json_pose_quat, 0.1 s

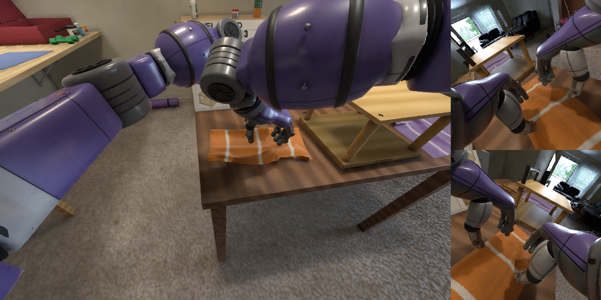R 558 31 73, 17 6 -98, 51 -86 4, 49, tips 15 15 124, 21 79 125, 4 79 125, -13 80 122. L 640 59 71, -16 -6 -98, -14 99 -4, 50, tips 15 -14 125, 21 -79 126, 4 -79 125, -13 -80 122. Base. Head 18 45. Camera 219 25 349, 67 22 -71, 31 -95 0
{"right": {"position": [0.558, 0.031, 0.073], "rotation": [0.005, -0.959, -0.268, -0.088], "gripper": 0.049, "thumb": [0.015, 0.015, 0.124], "index": [0.021, 0.079, 0.125], "middle": [0.004, 0.079, 0.125], "ring": [-0.013, 0.080, 0.122]}, "left": {"position": [0.640, 0.059, 0.071], "rotation": [0.084, 0.067, -0.994, 0.025], "gripper": 0.050, "thumb": [0.015, -0.014, 0.125], "index": [0.021, -0.079, 0.126], "middle": [0.004, -0.079, 0.125], "ring": [-0.013, -0.080, 0.122]}, "base": [0.000, 0.000, 0.000], "head": [0.316, 0.787]}

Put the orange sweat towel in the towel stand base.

{"right": {"position": [0.558, 0.030, 0.048], "rotation": [0.005, -0.959, -0.268, -0.089], "gripper": 0.050, "thumb": [0.015, 0.014, 0.124]}, "left": {"position": [0.641, 0.058, 0.045], "rotation": [0.084, 0.067, -0.994, 0.026], "index": [0.021, -0.080, 0.125]}, "head": [0.315, 0.787]}
